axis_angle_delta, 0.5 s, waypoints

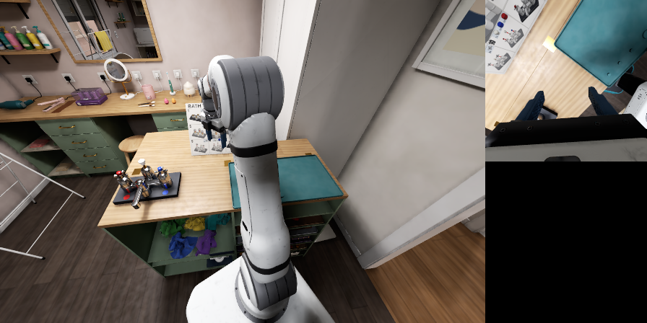R 563 -100 232, -1 0 -100, -95 -32 1, 80. Base. Head -31 43. Camera -5 107 657, 63 -38 -68, -51 -86 0

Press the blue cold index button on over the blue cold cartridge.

done
